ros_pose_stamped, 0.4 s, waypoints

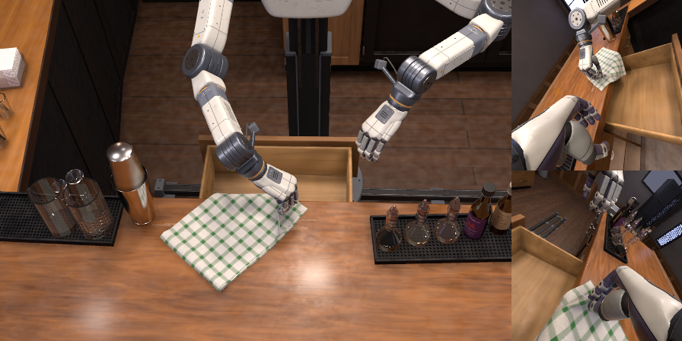R 689 -49 1092, 0 1 -100, 17 99 1, 0, tips 16 38 125, 23 50 126, 4 53 126, -13 47 122, -28 49 109. L 568 179 1169, 0 0 -100, -65 76 0, 41, tips 15 -18 124, 21 -75 125, 4 -75 126, -13 -76 121, -27 -78 109. Base. Camera 1639 40 2453, -61 -10 -79, -7 100 -7
right_pose: {position: {x: 0.6886, y: -0.0490, z: 1.0920}, orientation: {x: 0.084, y: 0.996, z: 0.005, w: 0.000}}
right_gripper: {position: 0.0000}
right_thumb: {thumb_x: 0.0159, thumb_y: 0.0384, thumb_z: 0.1252}
right_index: {index_x: 0.0228, index_y: 0.0504, index_z: 0.1257}
right_middle: {middle_x: 0.0042, middle_y: 0.0531, middle_z: 0.1258}
right_ring: {ring_x: -0.0126, ring_y: 0.0469, ring_z: 0.1217}
right_little: {little_x: -0.0280, little_y: 0.0495, little_z: 0.1094}
left_pose: {position: {x: 0.5678, y: 0.1792, z: 1.1686}, orientation: {x: -0.344, y: 0.939, z: -0.001, w: 0.002}}
left_gripper: {position: 0.0414}
left_thumb: {thumb_x: 0.0154, thumb_y: -0.0183, thumb_z: 0.1241}
left_index: {index_x: 0.0213, index_y: -0.0746, index_z: 0.1253}
left_middle: {middle_x: 0.0035, middle_y: -0.0748, middle_z: 0.1257}
left_ring: {ring_x: -0.0128, ring_y: -0.0757, ring_z: 0.1212}
left_little: {little_x: -0.0275, little_y: -0.0780, little_z: 0.1091}
base: {forward: 0.0000, left: 0.0000, turn_left: 0.000}

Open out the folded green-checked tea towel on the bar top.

right_pose: {position: {x: 0.6868, y: -0.0729, z: 1.1133}, orientation: {x: 0.084, y: 0.996, z: 0.006, w: 0.003}}
right_thumb: {thumb_x: 0.0172, thumb_y: 0.0637, thumb_z: 0.1145}
right_index: {index_x: 0.0202, index_y: 0.0385, index_z: 0.1206}
right_middle: {middle_x: 0.0046, middle_y: 0.0452, middle_z: 0.1219}
right_ring: {ring_x: -0.0125, ring_y: 0.0467, ring_z: 0.1211}
right_little: {little_x: -0.0279, little_y: 0.0502, little_z: 0.1094}
left_pose: {position: {x: 0.5681, y: 0.1790, z: 1.1685}, orientation: {x: -0.343, y: 0.939, z: -0.001, w: 0.003}}
left_thumb: {thumb_x: 0.0153, thumb_y: -0.0180, thumb_z: 0.1235}
left_middle: {middle_x: 0.0035, middle_y: -0.0750, middle_z: 0.1257}
left_little: {little_x: -0.0276, little_y: -0.0782, little_z: 0.1087}
base: {forward: 0.0000, left: 0.0001, turn_left: 0.000}
